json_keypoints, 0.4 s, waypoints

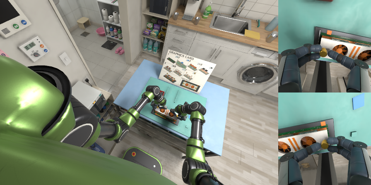R 518 -89 76, -1 -1 -100, -9 -100 1, 14, tips 0 -17 128, 12 14 130, -12 14 130. L 520 75 75, 0 1 -100, 10 -99 -1, 15, tips 0 16 128, 12 -15 130, -12 -17 131. Base. Camera 95 31 956, 47 24 -85, 46 -89 0
{"right": {"points": [519.5, -87.7, 196.3, 519.7, -72.2, 76.1, 516.6, -106.2, 76.5], "thumb": [0.0, -17.4, 128.1], "index": [11.5, 13.9, 130.2], "middle": [-11.5, 13.6, 130.0]}, "left": {"points": [519.5, 73.7, 195.1, 521.6, 58.2, 74.9, 518.1, 92.8, 75.4], "thumb": [0.0, 15.8, 127.7], "index": [11.5, -15.5, 130.3], "middle": [-11.5, -16.7, 130.7]}, "base": [0.0, 0.0, 0.000]}

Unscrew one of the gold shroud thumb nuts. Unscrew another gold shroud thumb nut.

{"right": {"points": [521.5, -88.8, 197.4, 535.3, -80.2, 77.4, 507.5, -98.6, 77.5], "thumb": [0.0, -18.9, 129.5], "index": [11.5, 10.1, 130.8], "middle": [-11.5, 10.7, 131.0]}, "left": {"points": [517.6, 75.4, 196.2, 507.0, 65.5, 76.2, 527.3, 85.6, 76.2], "thumb": [0.0, 13.1, 129.8], "index": [11.5, -11.1, 130.3], "middle": [-11.5, -11.8, 130.7]}, "base": [-0.1, -0.2, 0.000]}
